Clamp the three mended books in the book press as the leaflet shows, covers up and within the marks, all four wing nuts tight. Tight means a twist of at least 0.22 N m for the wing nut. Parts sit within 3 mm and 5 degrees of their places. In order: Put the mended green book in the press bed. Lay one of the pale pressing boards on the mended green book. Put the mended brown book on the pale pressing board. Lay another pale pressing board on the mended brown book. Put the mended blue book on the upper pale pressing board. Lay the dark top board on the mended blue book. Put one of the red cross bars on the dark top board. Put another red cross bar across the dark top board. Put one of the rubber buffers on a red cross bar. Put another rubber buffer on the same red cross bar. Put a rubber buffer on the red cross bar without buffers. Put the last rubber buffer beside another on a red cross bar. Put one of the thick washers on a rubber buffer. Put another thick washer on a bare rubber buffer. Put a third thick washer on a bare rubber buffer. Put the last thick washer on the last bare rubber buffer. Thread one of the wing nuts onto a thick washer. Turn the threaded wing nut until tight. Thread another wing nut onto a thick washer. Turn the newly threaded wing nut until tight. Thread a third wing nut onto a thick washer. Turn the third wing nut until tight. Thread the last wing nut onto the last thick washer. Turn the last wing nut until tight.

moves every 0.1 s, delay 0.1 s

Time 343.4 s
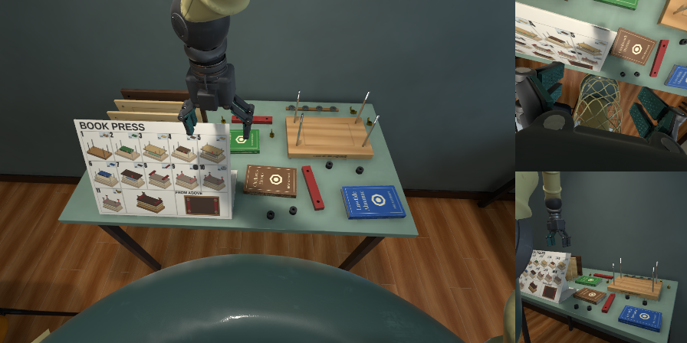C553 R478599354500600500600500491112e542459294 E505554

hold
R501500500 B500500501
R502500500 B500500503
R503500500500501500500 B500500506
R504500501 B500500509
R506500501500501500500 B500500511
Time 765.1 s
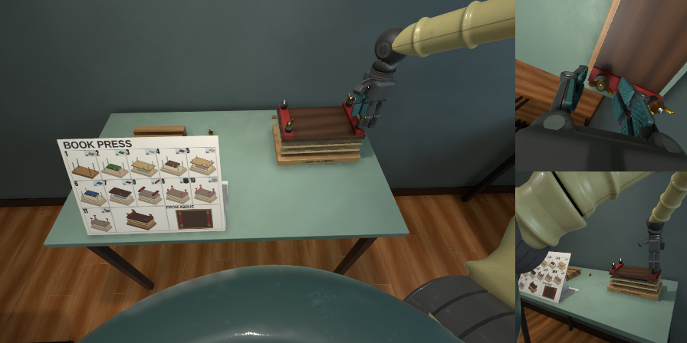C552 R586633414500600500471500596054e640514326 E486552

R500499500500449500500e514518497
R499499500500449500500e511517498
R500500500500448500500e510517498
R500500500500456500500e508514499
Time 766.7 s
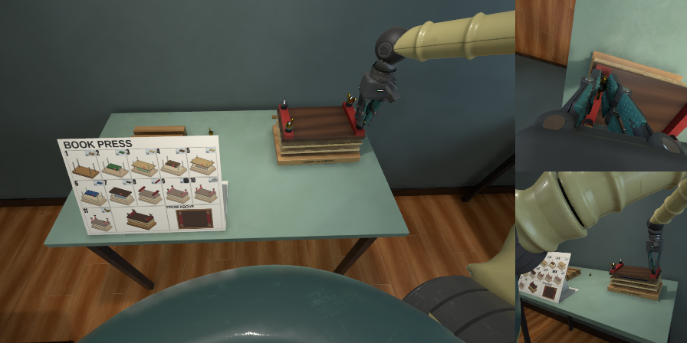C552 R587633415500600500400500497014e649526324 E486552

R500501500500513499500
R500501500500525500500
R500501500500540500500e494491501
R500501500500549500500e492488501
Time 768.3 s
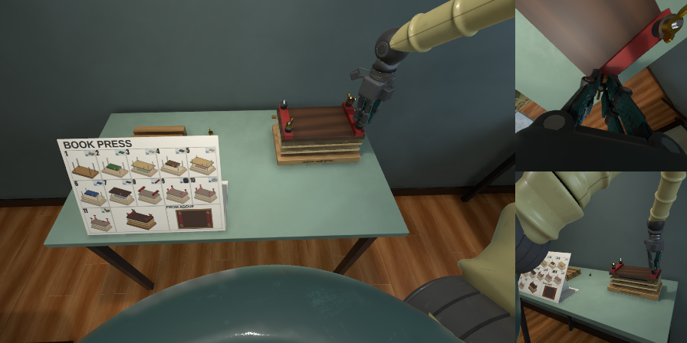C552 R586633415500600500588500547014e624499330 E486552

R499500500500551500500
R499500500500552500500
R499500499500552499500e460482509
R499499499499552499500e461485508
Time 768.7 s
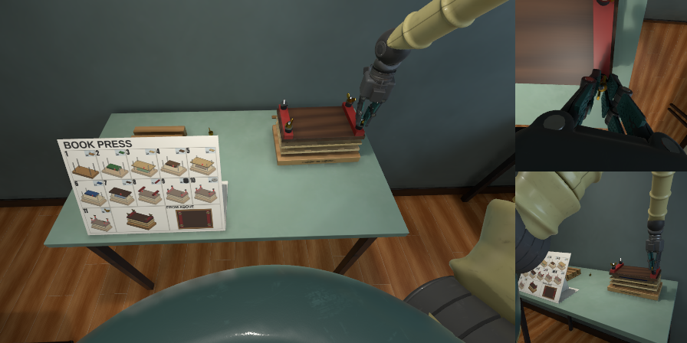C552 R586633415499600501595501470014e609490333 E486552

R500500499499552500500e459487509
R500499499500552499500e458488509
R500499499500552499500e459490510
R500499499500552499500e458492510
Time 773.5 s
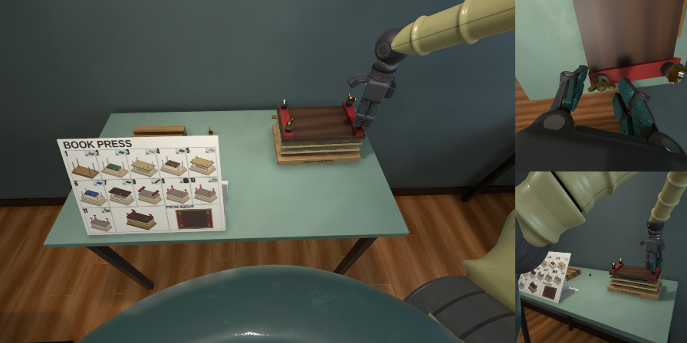C552 R586633414500600500529500596054e633506328 E486552

R499500500500448500500e519521496
R499500500500448500500e516520497
R499499500500449500500e515519497
R499499500500448500500e514518497
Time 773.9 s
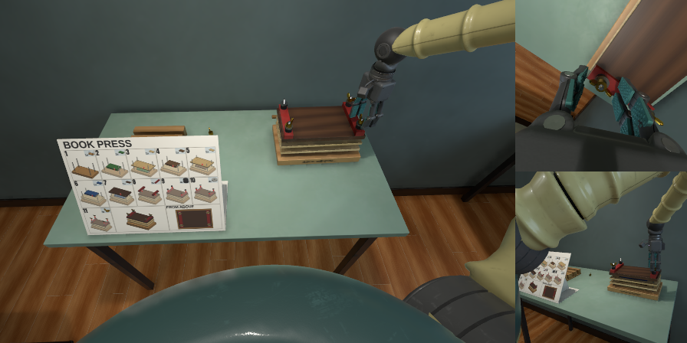C552 R586633415500600500452500587054e642516326 E486552

R499499500500448500500e512517497
R500499499500449500500e510516497
R500499500500450500500e509514497
R499499499500462500500e506510499
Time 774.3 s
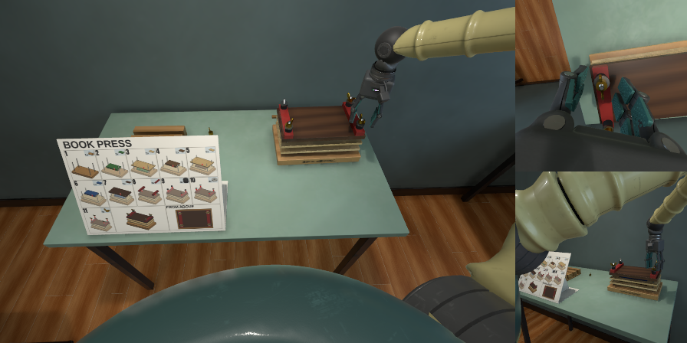C552 R587633415500600500404500527054e647523325 E486552

R499499499500476500500e504506499
R499500499500488500500e502503500
Re501501500
R499499500
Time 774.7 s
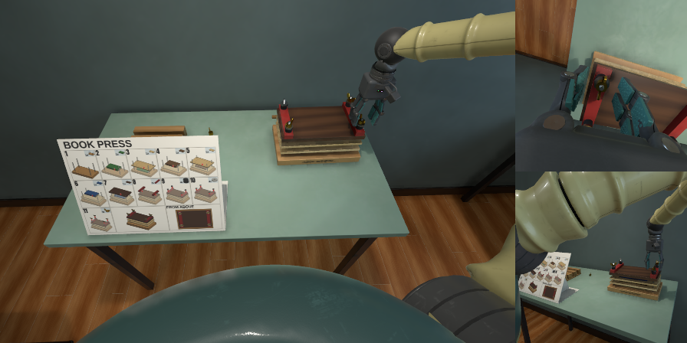C552 R587633414500600500400500495054e649527324 E486552

R499499500500500500460
R499499500500500500460
R499499500500500500460
R500499499500500500465
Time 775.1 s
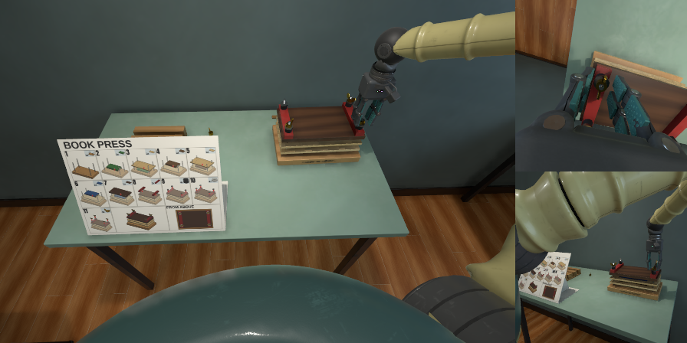C552 R586633415500600500400500495022e649527324 E486552

hold
hold
R500500500500502500500
R499500500500509500500
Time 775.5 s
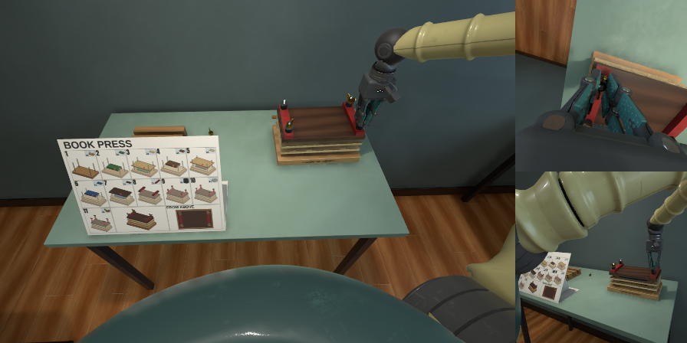C552 R586633414500600500400500495014e650527324 E486552

R499501500500518500500
R499501500500532500500e495493501
R499501499500546500500e493490502
R499501499500551500500e491486502
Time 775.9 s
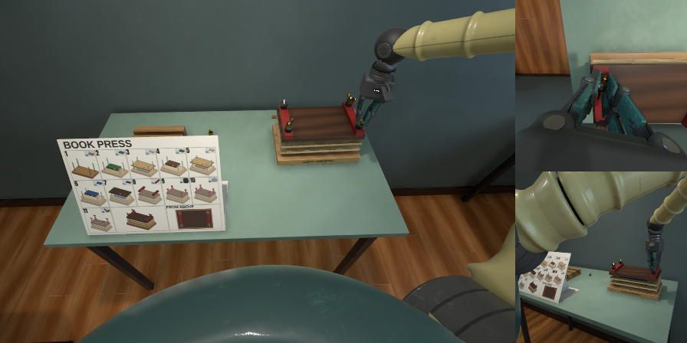C552 R586633415500600500405500532014e648524325 E486552

R499501499500552499500e488484503
R499501499500552499500e487483503
R499501499500552500500e485481504
R499501499500552500500e484480504
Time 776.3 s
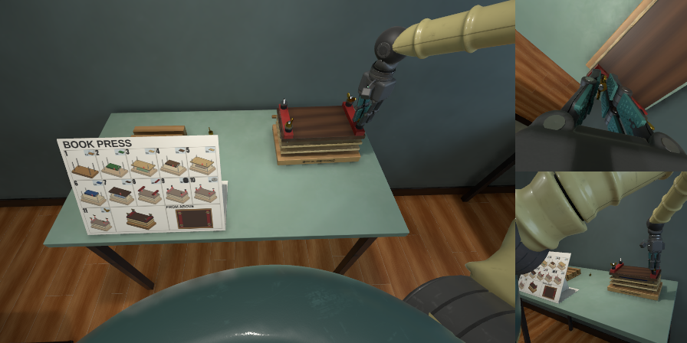C552 R586633415500600500457500590014e643518326 E486552

R499501499500552500500e482480505
R500500499500553500500e480478505
R500500499500552500500e478478505
R500500499500552500500e476478506
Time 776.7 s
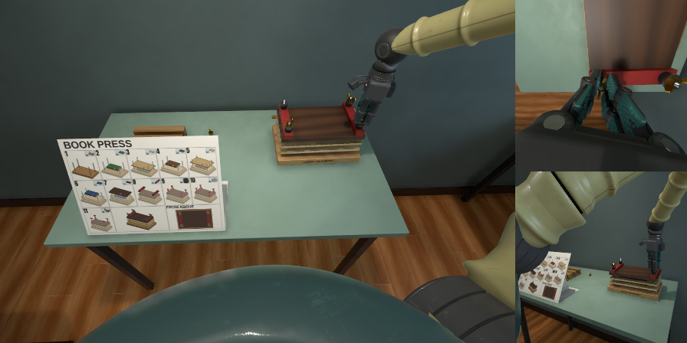C552 R586633415500600500535500594014e636509327 E486552

R500500499500552500500e473478507
R500500500499552499500e470477508
R500500500499552499500e467478508
R499501500500552499500e464477508
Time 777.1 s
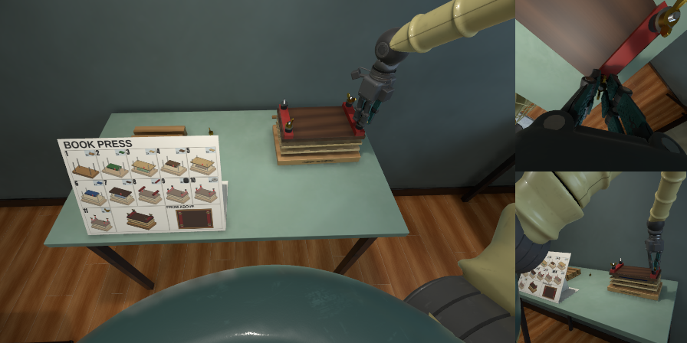C552 R586633415500600500592500540014e625499330 E486552

R499501499500552499500
R499501499500551499500
R500501499500552499500
R499501499499552500500e461485510
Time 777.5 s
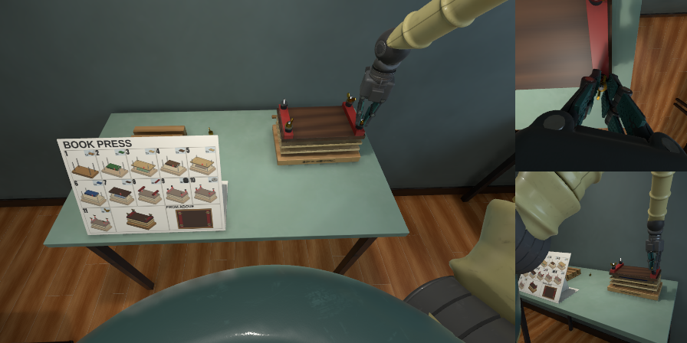C552 R586633415500600501593500463014e609490333 E486552

R499501499499552500500e462488510
R499501499500551499500e460489510
R499501499499552499500
R499501500499552499500
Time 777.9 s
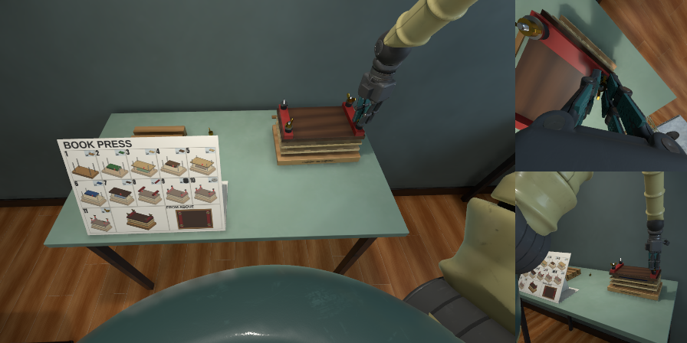C552 R586634415500600501538501408014e592484337 E486552

R499501499500552499500
R499501500500552499500e459497509
R500500500500552500500
R500500499500552500500
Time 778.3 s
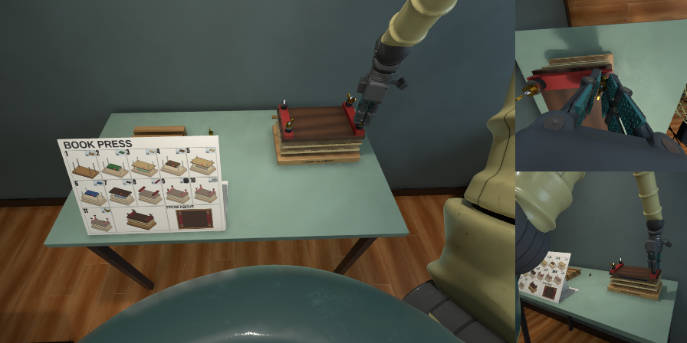C552 R587634415500600500459500409014e575481341 E486552

R499500499500551499500
R499500500499551499500e458505509
R499500500499549499500
R500500500500538499500
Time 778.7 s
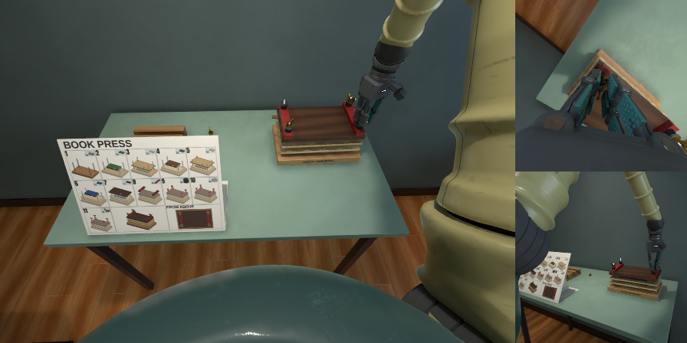C552 R587633415500600500407500464014e558482344 E486552

R500500499500524499500
R500500499500512499500
hold
hold
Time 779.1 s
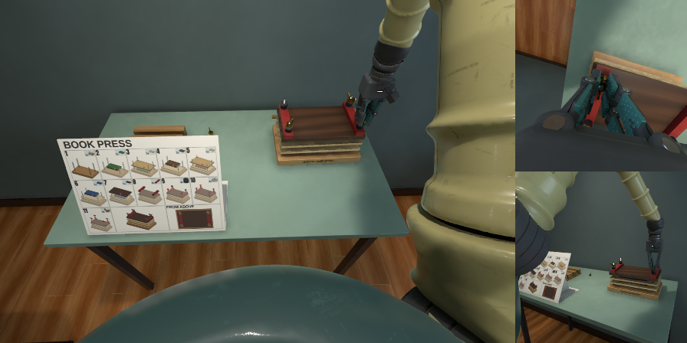C552 R586634415500600500400500496014e548484346 E486552

R500500499500500500540
hold
hold
hold
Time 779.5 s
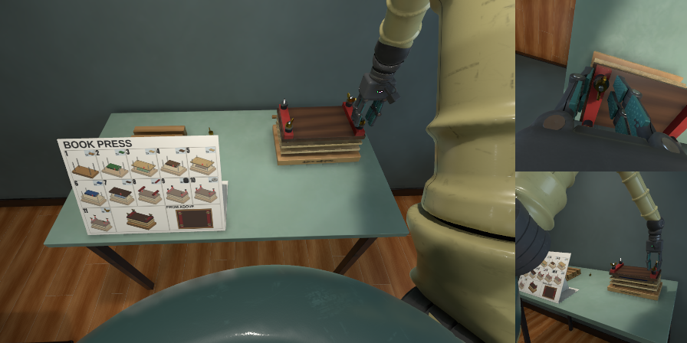C552 R587634414500600500400500496050e548484346 E486552

R499500500500498500500
R499500500500491500500
R500500500500482500500
R500500500500468500500
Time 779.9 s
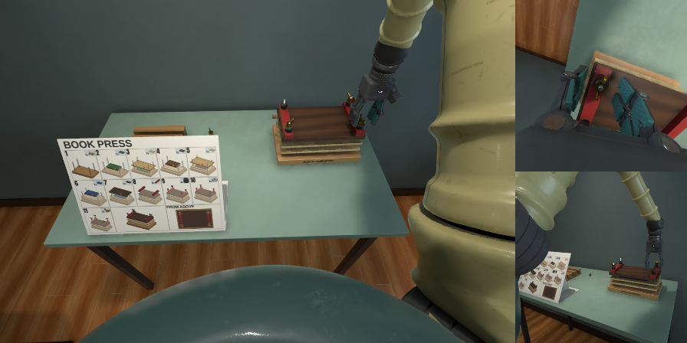C552 R587634414500600500401500486054e550484346 E486552

R500500499500455500500e535494493
R500499499500449500500e541494491
R500499500500448500500e540496491
R500499500500448500500e539499492
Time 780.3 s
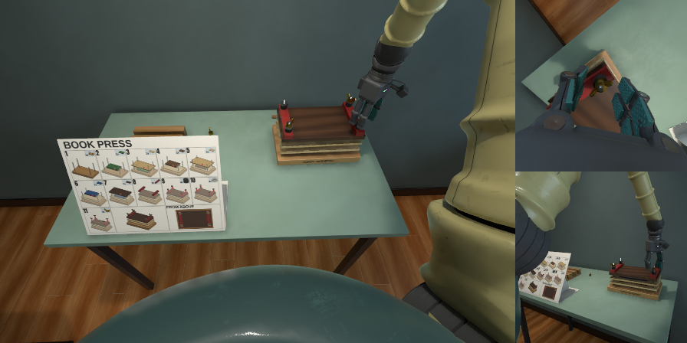C552 R586634414500600500433500426054e563482343 E486552

R499499500500449500500e539500491
R499499500500449500500e539503491
R500499500500449500500e539505492
R500500500500448500500e540507492
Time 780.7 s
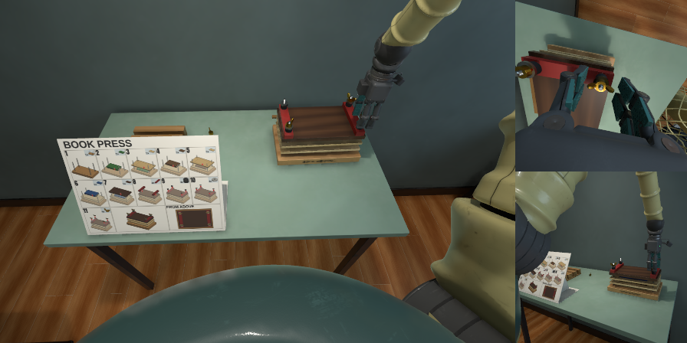C552 R587633415500600500506500400054e580482339 E486552

R500500500500448500500e540509492
R500500500500449500500e540511492
R499500499500449500500e540513492
R499500499499448500500e539515492
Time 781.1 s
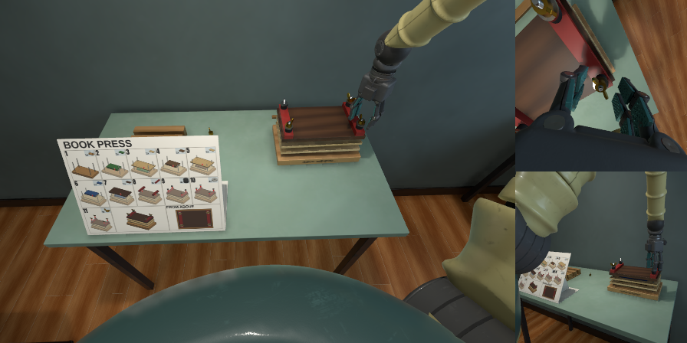C552 R587634415500600500576500435054e598485336 E486552

R499500500500448500500e538517492
R499500500500449500500e537519492
R499500499500448500500e536521492
R500500499500449500500e534522492
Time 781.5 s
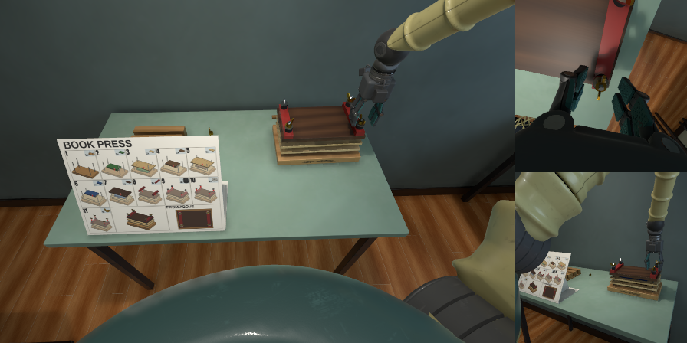C552 R586634414500600500600500509054e615493332 E486552

R500500500500448500500e533523493
R499499500500448500500e530523494
R499499500500448500500e527523494
R499500499500449500500e525523495
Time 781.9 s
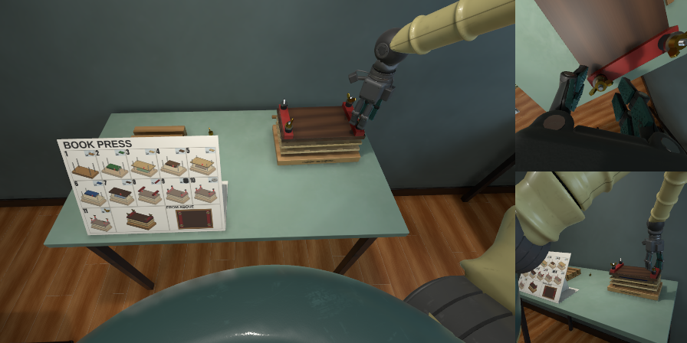C552 R586634414500600500563500578054e629503329 E486552

R500500499500448500500e523523495
R500500499500448500500e520522495
R499500500500448500500e517521496
R499499500500448500500e516520497
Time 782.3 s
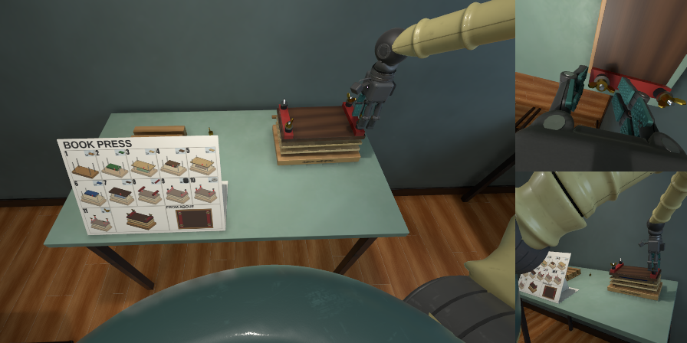C552 R587634414500600500488500599054e639513327 E486552

R499500500500448500500e514519497
R499500499500448500500e512518497
R499500499500448500500e512517497
R499499500500448500500e510515498
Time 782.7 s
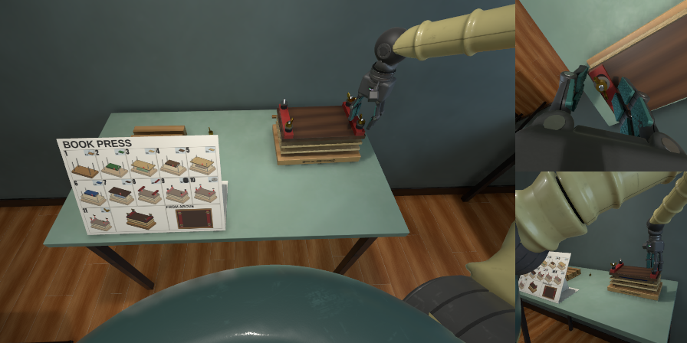C552 R586634414500600500420500561054e646521325 E486552

R500500500500450500500e509514498
R499500500500463500500e506510499
R499500499500476500500e504506499
R499499499500488500500
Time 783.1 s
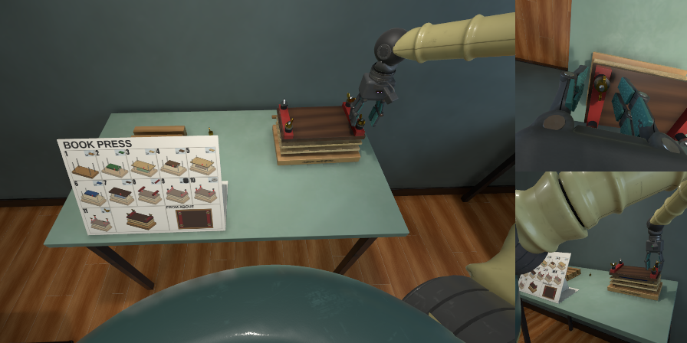C552 R586634415500600500400500500054e649527324 E486552

hold
hold
R499500500500500500460
R499500500500500500460
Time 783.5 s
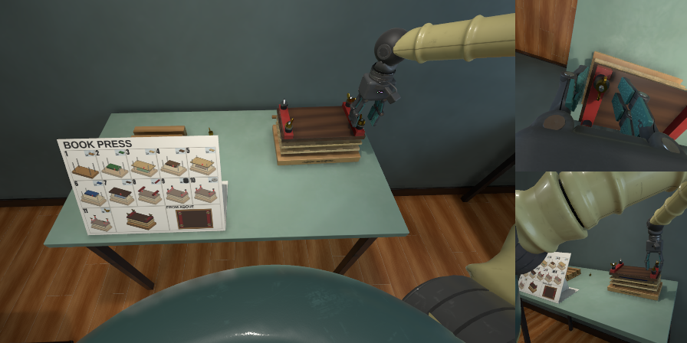C552 R587634414500600500400500494054e650528324 E486552

R499499500500500500460
R499499499500500500462
hold
hold
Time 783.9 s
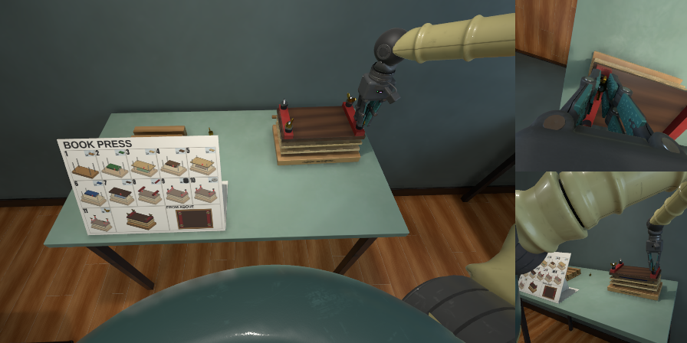C552 R586634414500600500400500493014e650528324 E486552

R500499499500502500500
R500499500500509500500
R500499500500517500500
R500500500500530500500e496493501
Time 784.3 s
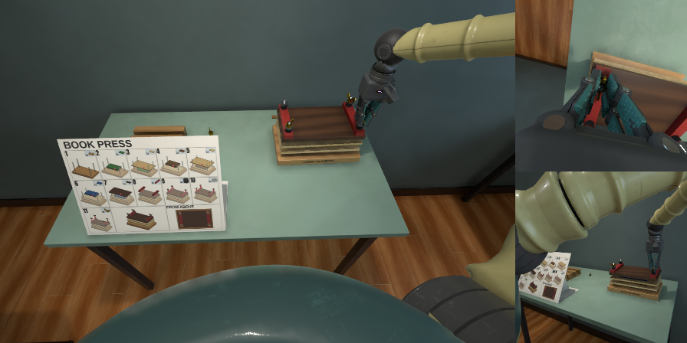C552 R586634415500600500400500503014e649527325 E486552

R500500500500541499500e494491501
R500500500500545499500e493488501
R500500500500546500500e491486502
R500500500500545500500e490484502
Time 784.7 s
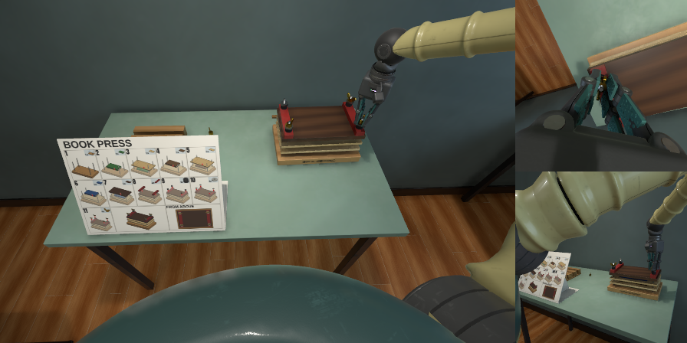C552 R586634415500600500420500560014e647523325 E486552

R500499500500545499500e489484502
R500499500500546499500e488483503
R500499500500546499500e486482503
R500499499500546499500e484481504
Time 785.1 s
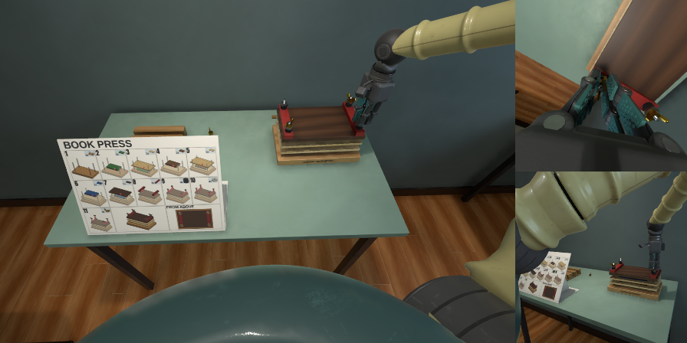C552 R586634415500600500477500597014e642517326 E486552

R500499499500546499500e483480503
R500499499500545499500e481479504
R500499499500543499500e480480504
R500499499500535499500
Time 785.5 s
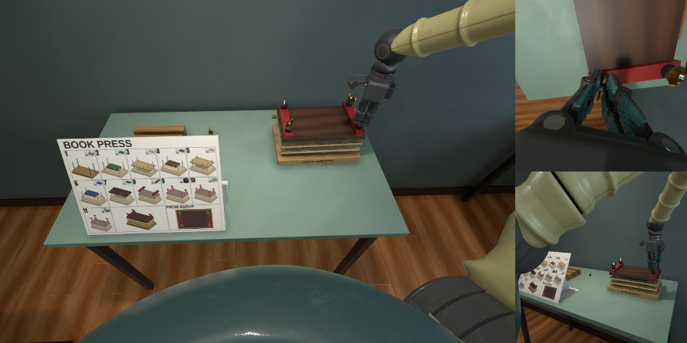C552 R586634414500600500545500589014e636509328 E486552

R500499500500523500500
R500499500500511500500
hold
hold
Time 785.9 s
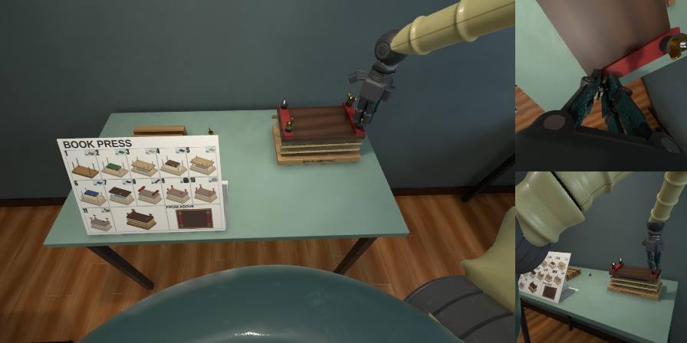C552 R586634415500600500569500572014e630504329 E486552

R500499499500517499500
R500499499500531499500e484486504
R500499500500522499500e490491503
Re495496501
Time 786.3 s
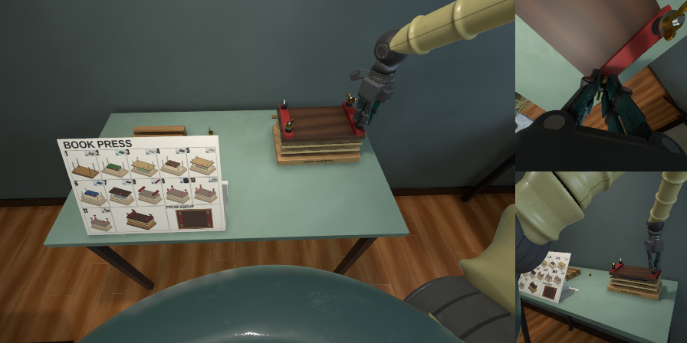C552 R587634414500600500586500550014e627501330 E486552

R500499500500501500500
hold
hold
R500499499500516500500
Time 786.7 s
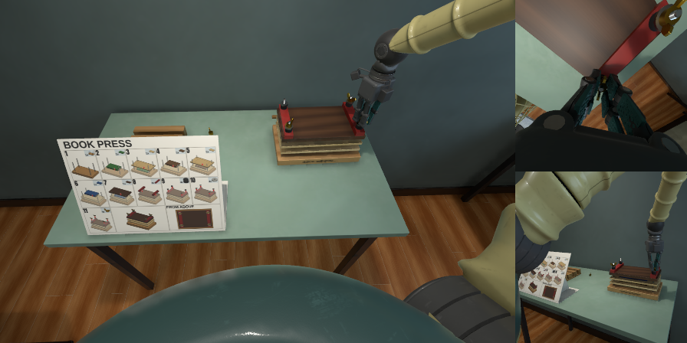C552 R586634415500600500588500548014e626500330 E486552

R500499499500530500500
R500498500500522499500
hold
hold
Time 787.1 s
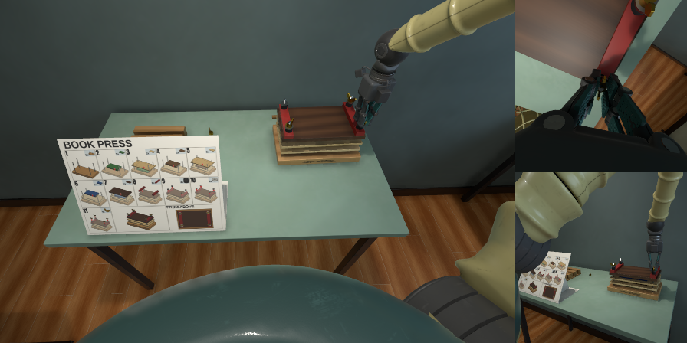C552 R587634414500600500598500520014e621496331 E486552

R500498500500517500500e490494502
R500498500500531500500e481488504
R500498500500522499500e485491503
R500498500500507499500e494496501
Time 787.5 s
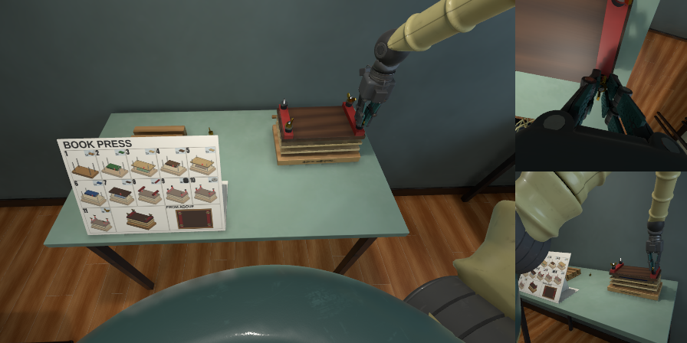C552 R586634415500600500600500493014e616494332 E486552

hold
hold
hold
R500498500500517500500
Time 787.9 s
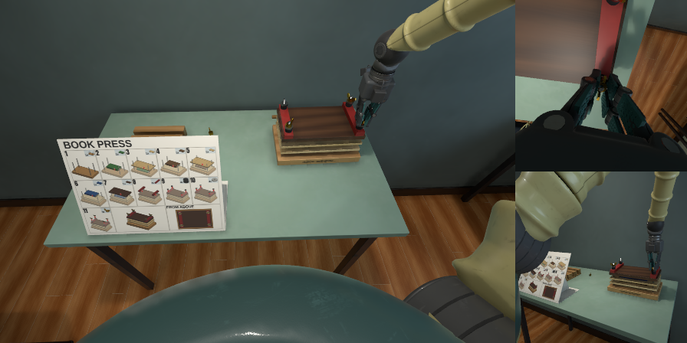C552 R586634414500600500600500491014e615493332 E486552

R500498500500531500500
R500498500500522499500
R500498500500508499500
hold
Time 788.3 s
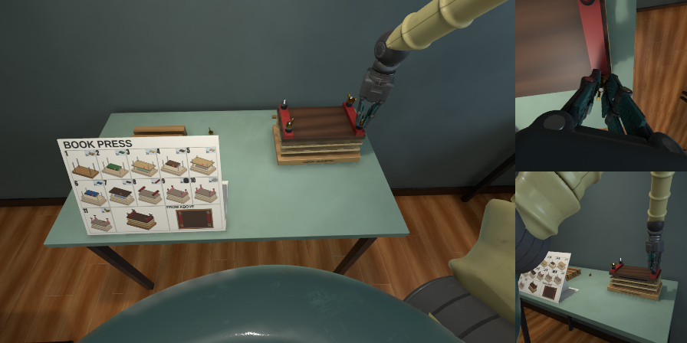C552 R587634414500600500593500462014e609490334 E486552

hold
R500499500500517500500
R500499500500531500500e479491504
R500499500500522499500e485493502
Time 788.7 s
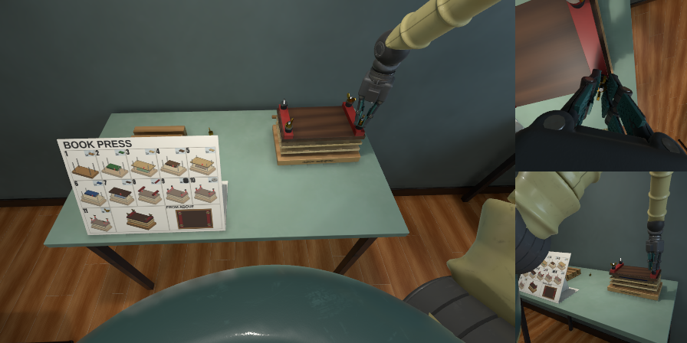C552 R586634415500600500584500446014e606489335 E486552

hold
hold
R500498499500517500500
R500498499500531500500
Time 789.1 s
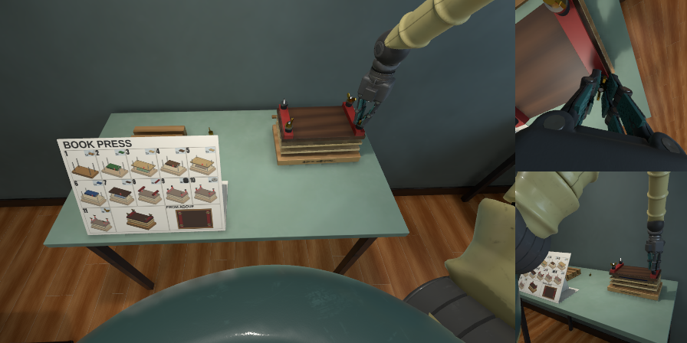C552 R586634415500600500575500434014e602487335 E486552

R499498499500522499500
R499498499500508499500
hold
hold
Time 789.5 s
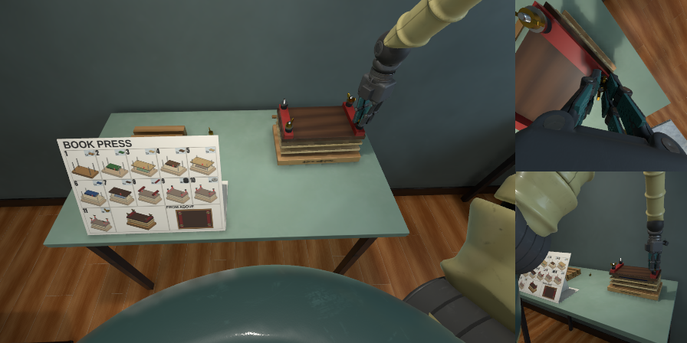C552 R586634414500600500554500416014e595485336 E486552

R500498500500517500500
R500499500500531500500e479495505
R499499500500522499500e484496503
Re493498501
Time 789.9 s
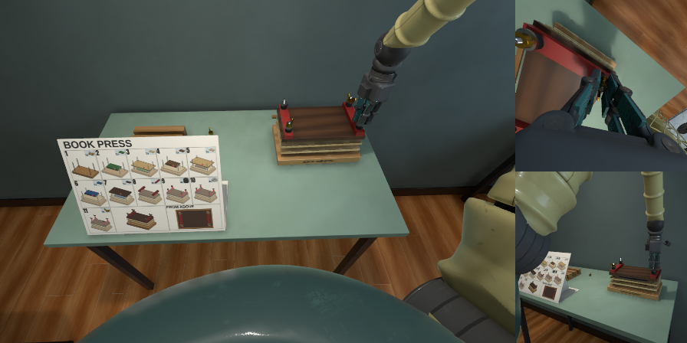C552 R587634415500600500530500405014e591484338 E486552

hold
R500499500500501500500
hold
hold
